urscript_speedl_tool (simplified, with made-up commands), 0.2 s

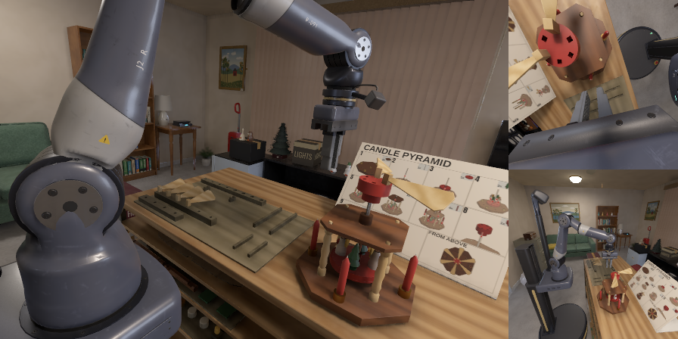R 173 139 531, 0 100 -2, -71 -1 -71, 16. Base. Camera 1287, 2 30 95, 100 -7 0

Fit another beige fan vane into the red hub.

speedl(in_tool([-0.162, 0.030, 0.061, 0.02, -0.01, -0.69]), a=5)
rq_move(217)
set_base([0.000, 0.000, 0.00])
